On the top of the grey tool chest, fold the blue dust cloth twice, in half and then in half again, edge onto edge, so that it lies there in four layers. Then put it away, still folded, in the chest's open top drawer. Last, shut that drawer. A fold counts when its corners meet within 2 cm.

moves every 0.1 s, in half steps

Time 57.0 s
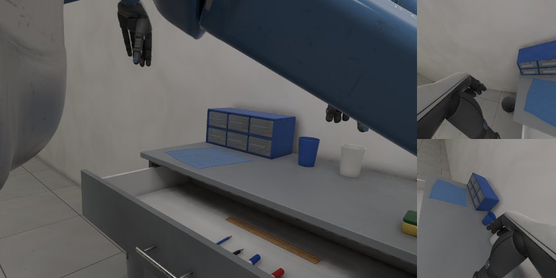C512 R589520437501600500499500600136t521485675i530648677m506649678r482650673l460647646e576513312 L438487516500600499501499400136t521516675i530351677m506351678r482350673l460353646e337461448

R497496497 L497498497
Li499500500m500502500
Li497500500m500528498r500515502l500503502
Li495500500m500562479r500559491l502532509
Li494500499m502575446r502583458l508576494
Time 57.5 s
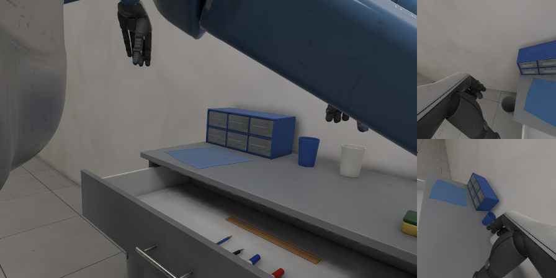C512 R589520437501600500499500600136t521485675i530648677m506649678r482650673l460647646e576513312 L438487516499600499501499400125t521516675i527351677m505386673r482377674l461364651e337461448

Li495500500m503552440r504567425l510584454
Lm502521460r503530441l506548435
Lm501505485l501511454
Lm501501491l500499480
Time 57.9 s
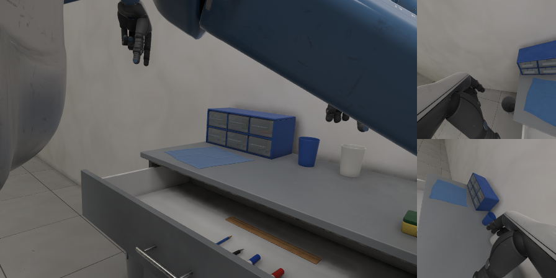C512 R589520437501600500499500600136t521485675i530648677m506649678r482650673l460647646e576513312 L438487516499600499501499400099t521516675i522352676m508438612r486444600l469444592e337461448

Lr500499493l501500493
Ri499500500m500497500
Ri497500500m500473498r500485502l500497502 Lr500499496
Ri494500500m501438479r501441491l502469509
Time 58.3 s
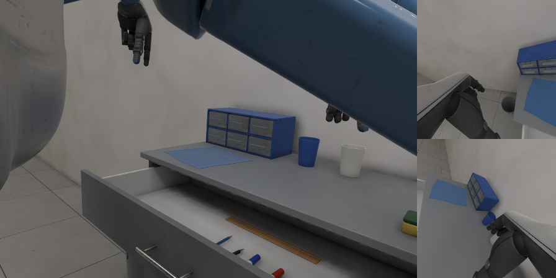C512 R589520437501600500499500600136t521485675i529648677m506640678r482646673l460646646e576513312 L438487516499600499501499400099t521516675i522352676m509438606r486443594l470444585e337461448

Ri493500499m502425446r502417458l509424494
Rm503448440r503433425l510415454
Rm502479459r502471437l506449436
Rm501496485l501488453
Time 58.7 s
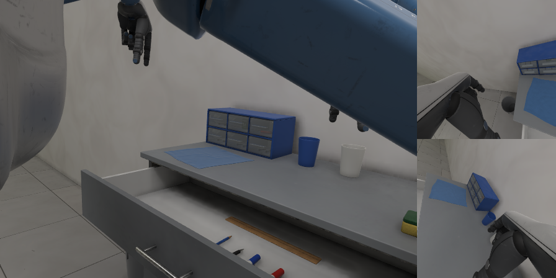C512 R589520437501600500499500600097t521484675i522643678m509563615r485557603l470553606e576513312 L438487516499600499501499400099t521516675i522352676m509438606r486443594l470444585e337461448

R499498499m500499491r501500493l500502483
Rr501500497l501500495
R490498501500502500500t500502501i500499500l501501495 L499502499500502500500t500497501i500510502
R474502508500506500500t500506501i500496500 L501516499500508500500t500494501i500513502
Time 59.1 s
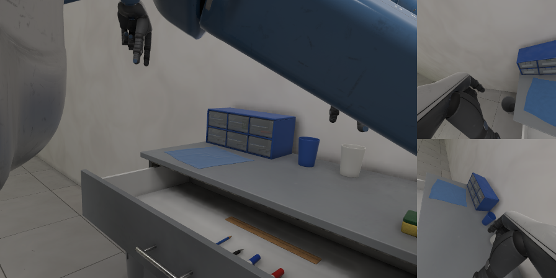C512 R589520437500600500499500600096t521485675i522641678m509562606r486557594l470555587e576513312 L438487516499600499501499400097t522515675i522355677m509438606r486443594l470444585e337461448

R457508518500512500500t500509501i500494499 L504532502499514499500t500491501i500514501
R438512528499516501500t500511501i500495499 L506544503499520499500t500490500i500511500
R428514534499518501500t500511501i500495498 L507548504499522499500t499490500i499510500
R424516536501520501500t500506499i500494499 L508550503499522499500t499490500i499510500
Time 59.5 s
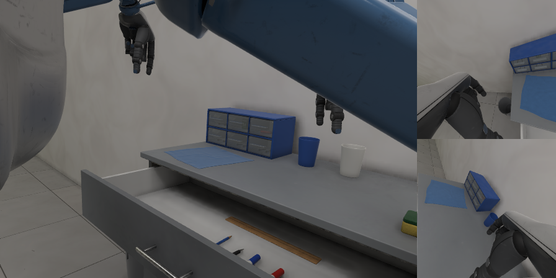C512 R577523442500600498510502600077t522499678i522632678m509562606r486557594l470556585e577512315 L440496517499600498488498401075t521502676i522372678m509438606r486443594l470444585e335467448

R424518533501520501500t500504499i500492500 L510550502499522499500t500490500i500510500
R424518533500520503500t500506499i500491500 L510550502499522499500t500490500i500510500
R422516534500520503500t500508500i500490500e521468538 L510550502499522499500t500490500i500510500e497528494
R421516535500520503500t500510500i500490500 L508550503497522497500t500489500i500510500e500526497
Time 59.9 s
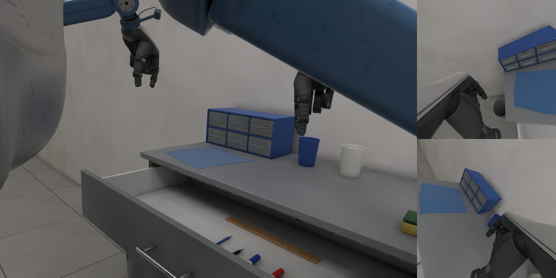C512 R562527450498600498525503597064t522506677i522620678m509562606r486557594l470556585e580508321 L443507518498600496472496404056t521490676i521386678m509438606r486443594l470444585e334473447

R421516535500520503500t500510500i500489500 L508552503497522497500t500489500i500511500
R422516537501520501500t500510500i500489500 L508552503499522499500t500489500i500511500
R427514533501518501500t500510500i500489500 L508548503500520497500t500490500i500511500
R435512527501516501500t500510500i500490500 L507540502500518497500t500490500i500510500
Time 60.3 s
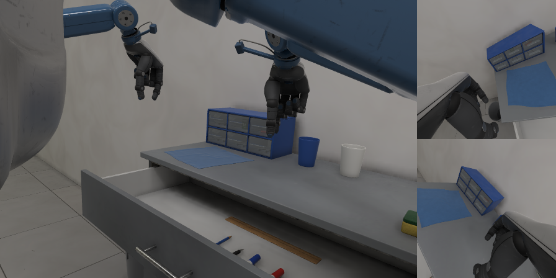C512 R546531458497600497539504592044t522519677i522606678m509562606r486557594l470556585e585497332 L445518519498600494457494410035t521476677i521400678m509439606r486443594l470444585e334479446

R443510523501514504500t499510500i499489500e518438557 L506534500500516497500t500490500i500505500
R448508521501512504500t499510500i499495500e518428554 L506530500499514499500t500489500i500504500
R460506516501508501500t500511500i500495500e513440546 L503524500499510499500t500499499i500504499m500500499l500500499
R470504512501508501500t501511500i500496500e502480537 L503516500500508497500t501490498i501515497m500500497r500499497l500500497
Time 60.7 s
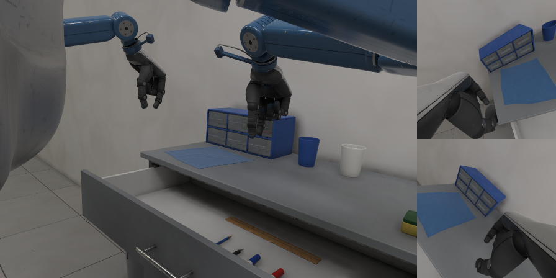C512 R536534462496600497547504588027t521532677i522598678m509561606r486557594l470556585e588483343 L446525519498600493448493415021t521464676i522406678m509439606r486443594l470444585e335482445

R471502510501508504500t501505499i501491499m500500499r499501499l500500499e489530535 L503516500500508497500t500499500i499500500m499500500r500499500l501500500
R471504510500506503500t500500499i499498500m500501500r499500500l501500500 L503518500499508499500t500498501i499496501r500500501l500500501
R468506513500506500500t499501500i499500500 L503520500500510500500t500501501i500496501l500500501
R454510521500512500500t500508499i500493498m500500499r500500499l500500499 L507526502500514500500t501489498i502510498m500500497r500500497l500500498
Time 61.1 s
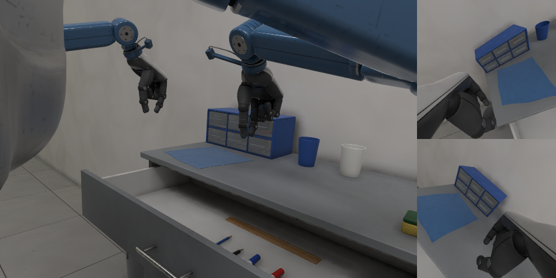C512 R531535465495600498552505585020t521536676i522593678m509562605r486557594l470556585e586491350 L447529520498600493443493418017t521462677i522409678m509438606r486443594l470444585e335485445

R437514529500516503500t500499501i500500499m500500501r500501500l500499500 L510538502499518499500t500499500i500498500m501500500r500500499l501500500
R425518534499518501500t500500501m500500501l500500501 L513546505499520499500m500500501r500500501
R421518535499520501500i499504501m500500501r500500501l501500501 L514548506499520499500e527518497
R422522534499520501500t500501500 L515544505499518499500e531514498
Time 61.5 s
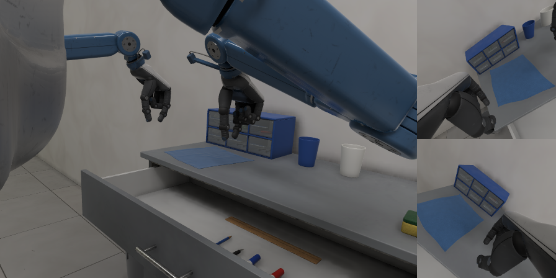C512 R517539472493600498563506578017t521539677i522593677m509562606r486557594l470555585e573511367 L450539521496600491432491428016t521460676i522408678m509438606r486443594l470444584e339488444

R425526531499520501500i500501501m499500500 L517540506499516499500
R433530527499518501500 L518538505500512497500
R441532525500518500500 L518536505501510499500
R450534519500514500500 L518534505501508499500
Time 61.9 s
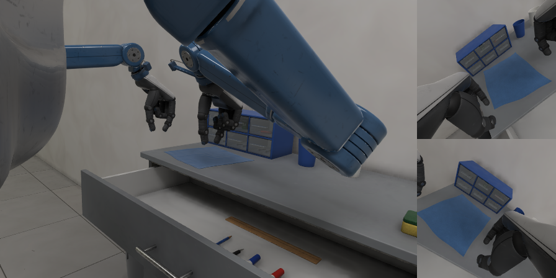C512 R503546478491600498573508568017t521539677i522594678m508562606r486557594l470555585e559523381 L454547523496599491425491435017t521461676i522407678m509438606r486443594l470444585e345491444

R456534517500512500500 L520534506500508500500
R460536516499512501500 L520534506500508500500
R463538516499512501500i501500500 L522532506501510499500m499500500
R467536514500512500500m499500500 L520530506501508499500
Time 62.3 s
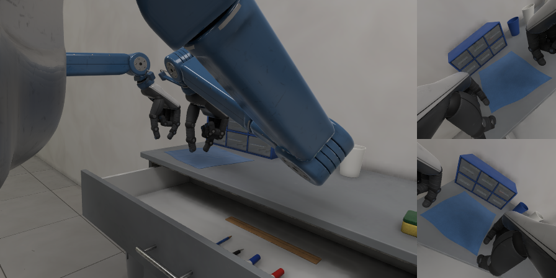C512 R495554482490599498579509561017t521539677i522594678m508562606r486557594l470555585e550529387 L459555525495599490420490440017t521461676i522407678m508438606r486443594l470444585e353494443

R470534512500510500500 L517526506501506499500e540498499
R480522505 L510514502501504499500i500499500e527490502
R489508500 L503502500
R497498497503502500500m499500500 Li500499500
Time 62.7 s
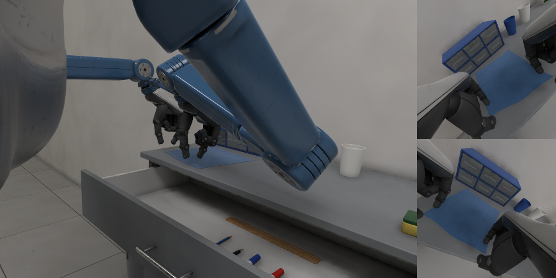C512 R491559484490599498581509558017t521539677i523593678m507562606r486557594l470555585e545533389 L462559526495599490418490443017t521461676i523407678m508438606r486443594l470444585e357493443

L497496497i500499500
R499496499500500500500 Lm499500500
Ri501500500m499500499 Li500499500
R499498499
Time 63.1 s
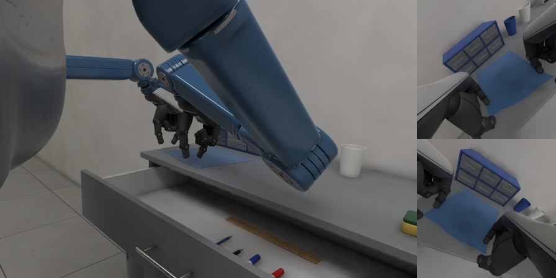C512 R491559484489599499582509557017t521539677i524593678m507562606r486557594l470555585e545533389 L462559526496599491418491443017t521461676i523407678m507438606r486443594l470444585e356493443

Ri501500500m498500500 Li500499500m499500499
Ri501501500 Li501500500m498500499
R499494496 L496492496m499500500
Ri501501500 Li501499500
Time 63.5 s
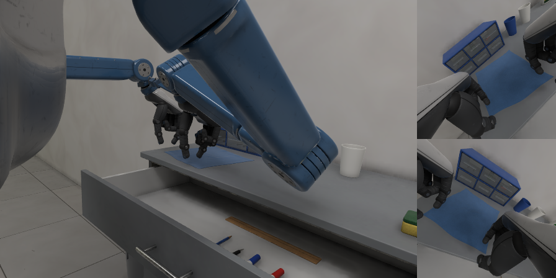C512 R491559484489599499582509557017t521539677i526593678m505562606r486557594l470555585e545533389 L462559526496599490418491443017t521461676i525407678m506438606r486443594l470444585e356493443

Rm499499500 L496494496m499500500
hold
hold
R499516496i500501500m499500499 L499516496
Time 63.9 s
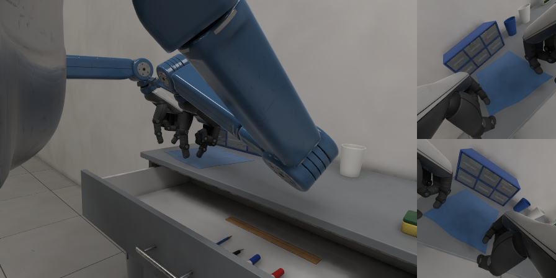C512 R491559484489599499582509557017t521539677i527593678m504562606r486557594l470555585e545533389 L461559526496599491418491443018t521461676i525407678m506438606r486443594l470444585e356493443

R499534496i501501500 L500534494e520508498
R500544494m498500500 L500544494i500500501m499500500e516500499
R500538494 L500534497i501500500e514492501
R499520496 L497520497i501500500m498500500e511494500
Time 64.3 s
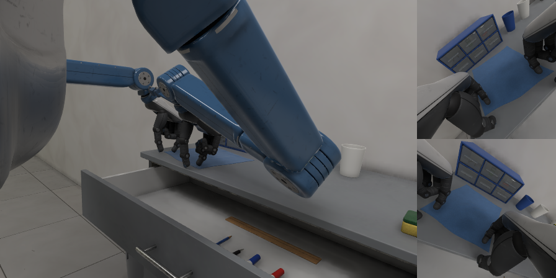C512 R491566484490599499582509557016t521539677i529592678m503562606r486557594l470555585e546535386 L462567525495599490418491443017t521461676i527407678m505438606r486443594l470444585e357493443

R496510496i498502501m501500500
Ri496502501 Li498499500m500501500
Ri495502501m502500500 Li496499500m501501500
Ri494502501 Li495499500m502500500
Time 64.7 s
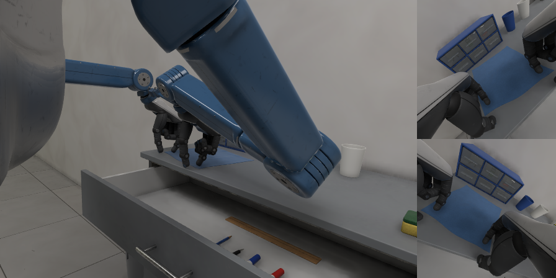C512 R491566484490600500581508557016t521539677i526592678m505561605r486557594l470555585e546535386 L462568525496599491418491443017t521461676i525407678m505439606r486443594l470444585e356493443

R499508493i494503501m502501500 L500504497i495499500
R499506493i494504501 L499508499i495498501m501500500e514496501
Ri494504500m501501501 Lm501500500
Ri494504500 Li496496501
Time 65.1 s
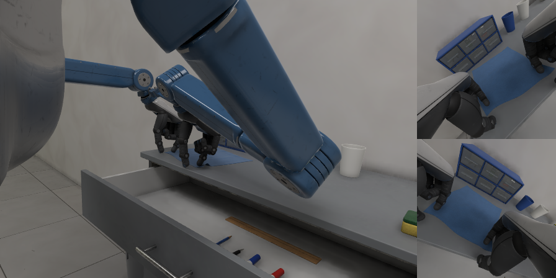C512 R491566484490599500581508558016t521539677i521592678m507561604r486557594l470555585e546535386 L462568525496600491418492443015t521461676i522409678m507439605r486443594l470444585e356491443

Li496495501
Ri495504500m500501501 Li496495501
R502508493497500500500i494504500m501501501 L490508495500496503500i496494501m500499501
R504506480497488500500e522488485 L478506471500486503500i495493501m501499501
R507502466497476500500 L467504444499476501500
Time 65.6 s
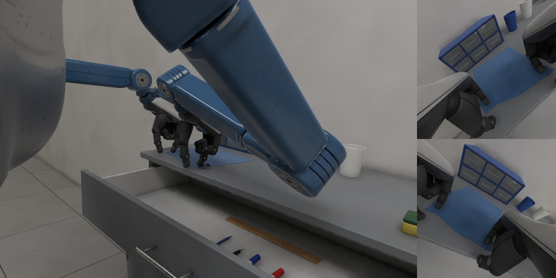C512 R491566482490600499578508562017t521539677i521593678m509562605r486557594l470555585e547534385 L461567522497600491422492438019t521461677i520402679m509438606r486443594l470444585e353491444

R508492462499474501500i494504500 L463496434499474501500i496498500
R505482468499480501500 L472486444497478503500
R512468492500488500500i496500500 L494470476499486501500i497502499
R522460515i500497500 L517460509i500504499
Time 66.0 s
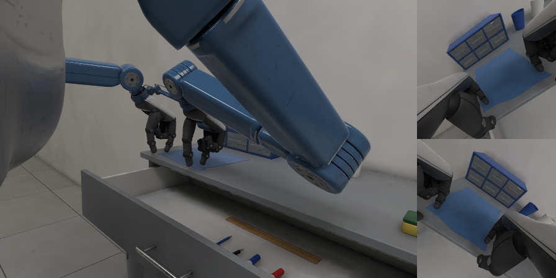C512 R494562478491600498569507572019t521539677i520597679m509562606r486557594l470555585e555530379 L457564513499600492431493428019t521461676i520403679m509438606r486443594l470444585e339491444

R540468542501500499500 L538468538501500499500i501504499
R555486559504500496500i501497499 L556484557503500497500
R564496569506500495500 L564496566506500495500e606492500
R564496569507500493500 L566496567507500493500
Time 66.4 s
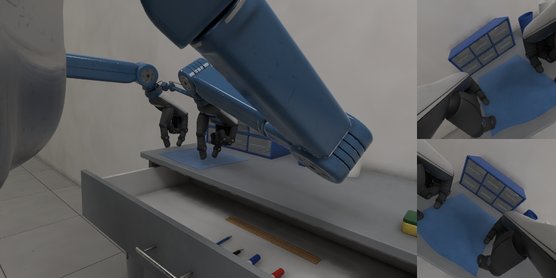C512 R506560491494600499569505572017t521539677i522594678m509562606r486557594l470555585e557526382 L469561526501600492430495428018t521461676i522406678m509438606r486443594l470444585e355488444

R557494561509500495500 L554494561509500495500m499500500
R546494550509500495500m499500500e505484512 L546494550509500495500i500501500
R529496531i501500500 L527496529
R511496512 L510496510
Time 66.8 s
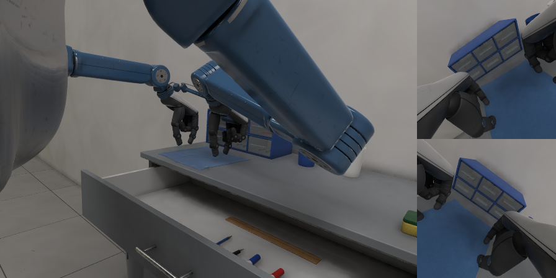C512 R514560500496600502569501572017t521539677i523593678m508562606r486557594l470555585e558522384 L478561535503600494430498429018t521461677i522406678m508438606r486443594l470444585e374487442

L496498501506498497500i501500500
hold
Rm499500500 Lm499500500
L500496494
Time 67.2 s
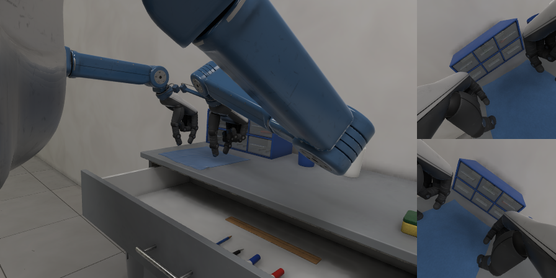C512 R514560500497600503569500572017t521539677i523593678m507562606r486557594l470555585e558522384 L478561536504600496430500428018t521461677i523406678m508438606r486443594l470444585e372487442

hold
R499502499500502500500 L501502499500502500500m499500500
R501518499500506500500i501500500 L507518504500504500500
R504532499501508499500m499500500 L515532508500508500500m499500500
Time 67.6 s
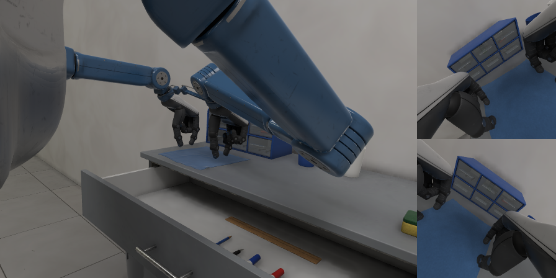C512 R515562500497600503571500570017t521539677i524593678m507562606r486557594l470555585e558523384 L479564537504600496429500430018t521461677i523406678m507438606r486443594l470444585e376488441

R506538500501508499500 L517538509501508501500i501500500m499500500
R506532500500508500500i501501500 L515532505503506500500
R503518497m499500500 L507516499503504500500i501500500m499500500
Rm500499500 L496510496i499499500m500500499
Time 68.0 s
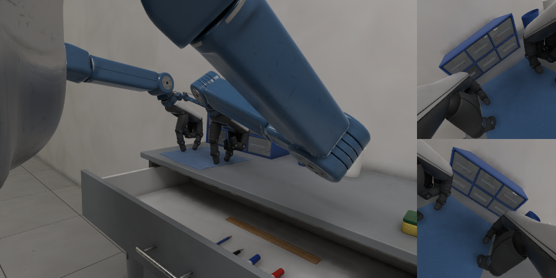C512 R516567501496600504574500567017t522539677i526593678m506562606r486557594l470555585e556525383 L482568539504600495426500433018t521462676i525407678m506438606r486443594l470444585e391487436

R499508499t500502500i498502500m501500500 Lt501495499i499503499m501500499r500500499l500500499
Rt500506499i498497499m501500498r500500498l500500498 Lt501490498i499508498m501500495r500500496l500500496
R499508499t501513497i499491498m501499495r500500496l500500496 Lt502483496i501515496m501500495
Rt502524493i502480494m501500495r500500496l501500496 L496506496t502474492i502523492m501500495r500500496l501499496
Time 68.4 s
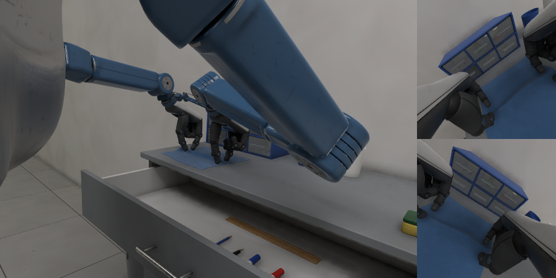C512 R516567501497600504574500567004t522549675i524587676m508561602r486557591l470555582e556526383 L482569539503600496426500433000t523448673i525419675m508438600r486443590l470444581e393487436

Rt503532488i504470489m501500495r500500496l501501496 Lt502472490i503526489m501500496r500500496l501499496
Rt502525490i503476490m501500496r500500496l501501496 L496498493t502480492i503519492m501500496r500500496
Rm501500496r500501496 Lt502483493i502516493m501500496r500499496l500499497
Rm501500496r500501496l501501497 Lt502482493i501518493m501500496r500499496l500499497
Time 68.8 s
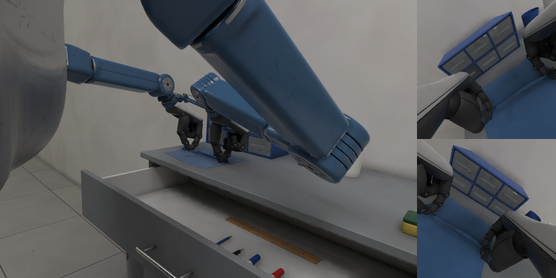C512 R516568501497600504574500567000t523559672i527578674m509562597r486557586l470557578e556526383 L483569539504600496426500433000t523440671i526426673m509438595r486442585l470443576e392487436

R497500497t502521491i500479491m500500496r500501496l500501497 Lt502480493i501519492m500500496r499499496l500499497
Rt502522491i500478491m500500496r500501496l500501497 Lt503479492i503521491m500500496r499499496l500499497
Ri501477490m500500496r500501496l500501497 Lt503477491i502522490m500499497
Rt504524491i504476490m500501497r499501497 Lt502477490i499523489m500498498r500498498l500499498
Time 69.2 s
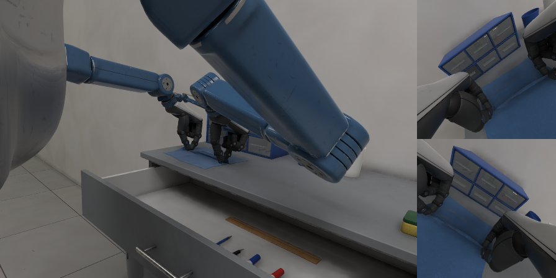C512 R516568501497600504574500567000t521559672i523578674m509562591r486558581l469558574e556526383 L483569539504600496426500433000t521440672i524426674m509437590r486442581l469441573e392488436

Rt504525490m500502498r499502498l500501498 Lt503476490i503524489m500498498
Ri505475489m500502498l500501499 Lr500498499
Rt505526489r500502499 Lt504475490
Rr500502499 Li503525488
Ri505474489 Lt504474489r499499499
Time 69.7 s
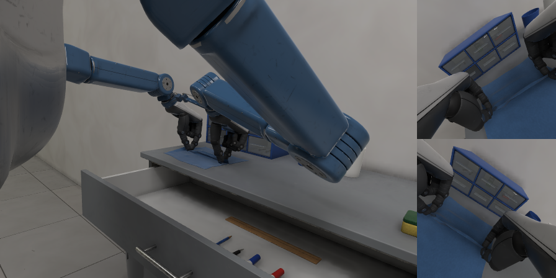C512 R516567501497600504574500567000t521559673i523578675m509564589r486561580l469559572e556526383 L482569539504600496426500433000t522440673i526426675m509436589r486440580l469441572e392487436

hold
Rt505527489i505474488 Li505526488
Ri505473488
hold
Rt505528488 Lt504473488i505527487
Rt504529488i504472487
Lt505472488
R497504497500500500500t504529487 L493502493
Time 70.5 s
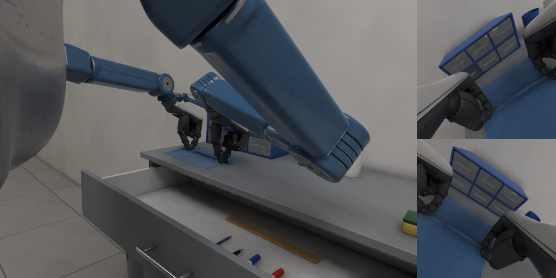C512 R516567501497600504574499567000t522559674i526578676m509564589r486561579l469559572e556526383 L483569539504600496426500433000t521440673i525426676m509436589r485439579l469441572e392487436

Rt503529487i503471486
hold
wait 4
R497494497 L493490493t504473489
R497484497 L493480493t503486494i502514493m500502504r500501502l501501502
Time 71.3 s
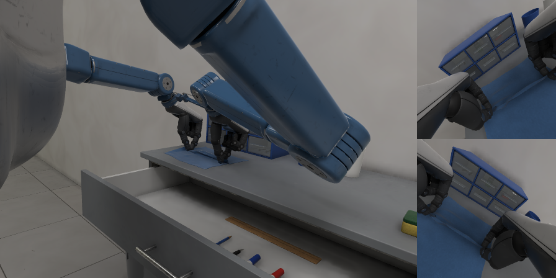C512 R516567501497600504574499567000t522559674i525578676m509564589r486561579l469559572e556526383 L483568539504600496426500433000t521440674i525426676m509436589r485439579l469441572e391487436

R499476499 L493470493t501508501i498493500m500500508r500503509l501502504
R497472497 L493468490t501522503i497479502m500502515r500501509l501503511
R497474497 L493474490t500522503i497479503r500501506l501502506
R497480497 L493486493i498486502r500500503
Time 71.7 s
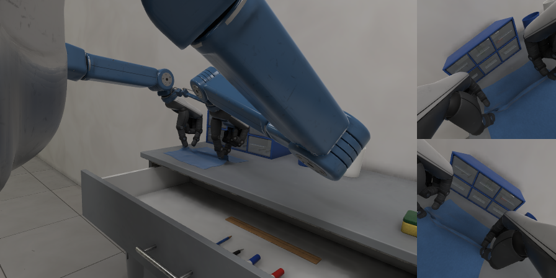C512 R516563501497600504574499567000t522559674i525578676m509564589r486561579l469559572e556525384 L482564539503600497426500433013t522458676i522408678m509438603r485441589l469444581e386487438

R499488499 L497492494m499500502r500500503l500500503
L497496494r500500503l500500502
Lm500500501r500500503l500500503
R499496499 Lr500501502l501500502
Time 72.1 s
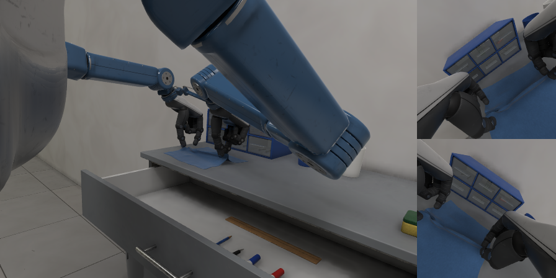C512 R516562501497600504574500567000t522559674i525578676m509564589r486561579l469559572e556524384 L482564539504600496426500433021t521463677i522404678m509438606r486442592l469444584e387486438

hold
Lr500501501
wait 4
L495494488
hold
